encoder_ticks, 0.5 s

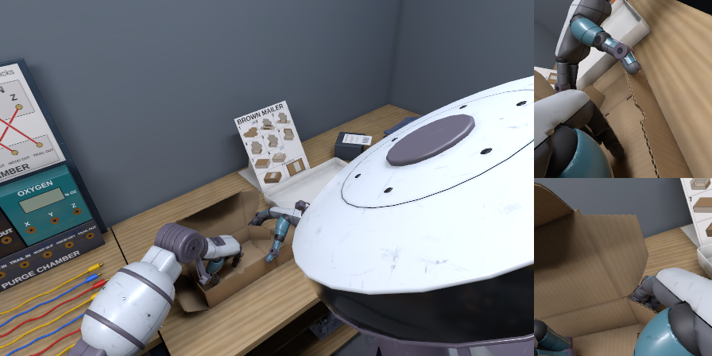R joints 40 47 -24 121 47 -50 72, 670 -143 56, 11 76 -64, 97 -21 -8, 119, tips 26 -21 147, 29 142 145, 5 138 147. L joints 78 36 -62 109 63 -63 -22, 671 -16 24, 21 4 -98, -17 99 0, 31, tips 24 -24 153, 21 -95 155, 9 -54 92. Torso joints 454. Base. Camera 16 202 808, 70 -42 -57, -56 -82 -9
2499,2585,1776,3423,2579,1475,2873,119,26,-21,147,29,142,145,5,138,147,2933,2454,1339,3287,2770,1326,1798,31,24,-24,153,21,-95,155,9,-54,92,454,0,0,2048

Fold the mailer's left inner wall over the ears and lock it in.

2506,2586,1770,3416,2595,1472,2864,119,27,-28,143,28,149,140,5,145,141,2984,2502,1396,3334,2859,1263,1805,31,23,-23,153,22,-94,155,8,-54,93,454,0,0,2048
